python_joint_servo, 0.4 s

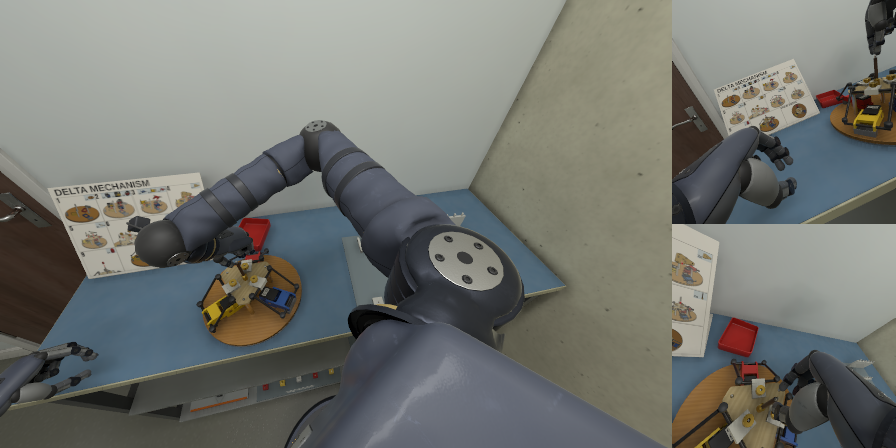R joints 92 34 -102 112 67 -111 156, 493 -195 202, 10 1 -100, 21 -98 1, 8, tips 14 31 124, 16 63 125, 6 43 74, -10 40 66, -21 39 60. L joints 44 39 -51 74 106 -44 -40, 611 145 101, -1 -47 -88, -68 65 -34, 16, tips 15 -31 124, 24 -62 125, 6 -63 125, -10 -40 66, -21 -39 59. Torso joints 800. Base. Head -55 46. Camera 96 -66 663, 40 -58 -72, -82 -57 0
right.servo_j([1.598, 0.590, -1.783, 1.950, 1.171, -1.942, 2.728])
right.gripper.move(0.008)
right.move_thumb(0.014, 0.031, 0.124)
right.move_index(0.016, 0.063, 0.125)
right.move_middle(0.006, 0.043, 0.074)
right.move_ring(-0.010, 0.040, 0.066)
right.move_little(-0.021, 0.039, 0.060)
left.servo_j([0.767, 0.683, -0.888, 1.287, 1.849, -0.776, -0.702])
left.gripper.move(0.016)
left.move_thumb(0.015, -0.031, 0.124)
left.move_index(0.024, -0.062, 0.125)
left.move_middle(0.006, -0.063, 0.125)
left.move_ring(-0.010, -0.040, 0.066)
left.move_little(-0.021, -0.039, 0.059)
torso.move(0.800)
base.move(0.000, 0.000, 0.000)
head.move(-0.968, 0.798)

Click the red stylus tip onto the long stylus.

right.servo_j([1.597, 0.589, -1.781, 1.950, 1.173, -1.944, 2.727])
right.gripper.move(0.033)
right.move_thumb(0.014, 0.008, 0.126)
right.move_index(0.017, 0.087, 0.128)
right.move_middle(0.005, 0.052, 0.101)
left.gripper.move(0.017)
left.move_thumb(0.015, -0.031, 0.125)
left.move_index(0.024, -0.063, 0.125)
